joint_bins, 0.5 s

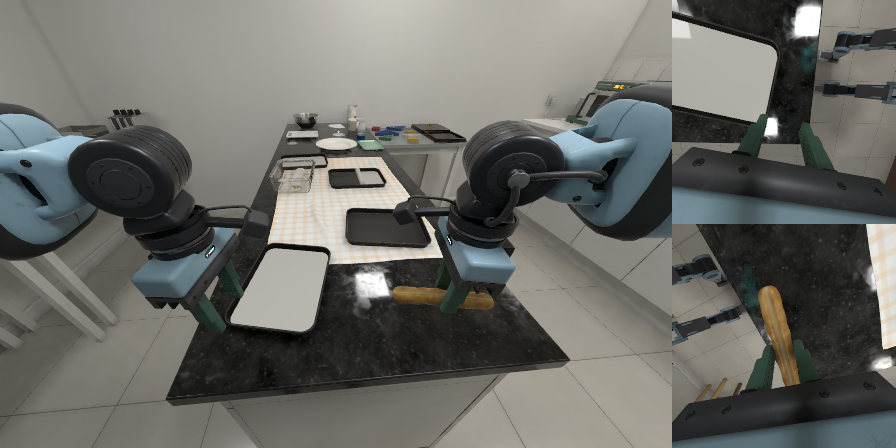R joints 150 41 -107 117 -68 84 -12, 429 -168 120, 0 0 -100, 99 -11 0, 27. L joints 142 46 -97 122 111 -85 -22, 408 162 121, -1 -10 -100, -99 11 0, 45. Torso joints 387. Base. Head 0 35. Camera 210 1 407, 82 0 -57, 0 -100 0

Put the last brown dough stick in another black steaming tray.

128 128 128 128 128 128 128 60 128 128 128 128 128 128 128 104 128 129 176 125 128 128
